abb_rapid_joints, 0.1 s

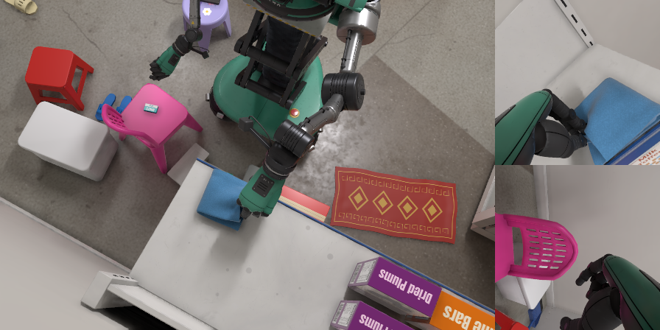R joints -28 36 -17 102 -60 -47 46, 309 -399 578, 20 -76 -61, 96 26 -1, 34, tips 15 13 125, 15 80 126, 7 43 74, -10 40 66, -21 39 60. L joints 95 16 -25 56 33 -89 5, 719 218 1160, 13 -1 -99, -98 12 -14, 0, tips 13 -38 125, 24 -50 126, 6 -51 126, -10 -43 56, -22 -42 51. Torso joints 212. Camera 909 293 2189, -25 -11 -96, -47 88 2
T_ROB_R: MoveAbsJ [-27.6,35.9,-16.6,101.9,-59.8,-47.2,45.5], vmax, fine, tool0;
T_ROB_R: g_MoveTo 33.8;
T_ROB_R: Set_thumb [15.1,13.1,124.5];
T_ROB_R: Set_index [15.1,80.3,125.7];
T_ROB_R: Set_middle [6.5,43.4,73.8];
T_ROB_R: Set_ring [-9.7,40.3,65.8];
T_ROB_R: Set_little [-21.0,38.6,59.8];
T_ROB_L: MoveAbsJ [94.6,16.5,-25.1,55.7,32.8,-89.1,5.2], vmax, fine, tool0;
T_ROB_L: g_MoveTo 0.0;
T_ROB_L: Set_thumb [12.7,-38.4,125.4];
T_ROB_L: Set_index [24.2,-49.6,125.5];
T_ROB_L: Set_middle [5.6,-50.8,125.8];
T_ROB_L: Set_ring [-10.5,-43.3,55.6];
T_ROB_L: Set_little [-21.9,-41.9,50.9];
Set_torso [211.7];

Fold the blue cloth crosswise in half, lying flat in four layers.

T_ROB_R: g_MoveTo 33.9;
T_ROB_R: Set_index [15.2,81.1,125.7];
T_ROB_R: Set_middle [6.5,43.5,73.7];
T_ROB_R: Set_ring [-9.7,40.0,65.7];
T_ROB_R: Set_little [-20.7,38.6,60.0];
T_ROB_L: MoveAbsJ [95.1,16.0,-25.3,53.8,32.7,-88.1,4.6], vmax, fine, tool0;
T_ROB_L: Set_thumb [19.4,-77.8,105.6];
T_ROB_L: Set_index [17.8,-30.6,117.1];
T_ROB_L: Set_middle [4.7,-33.1,115.1];
T_ROB_L: Set_ring [-10.6,-43.0,55.5];
T_ROB_L: Set_little [-21.5,-41.8,50.8];
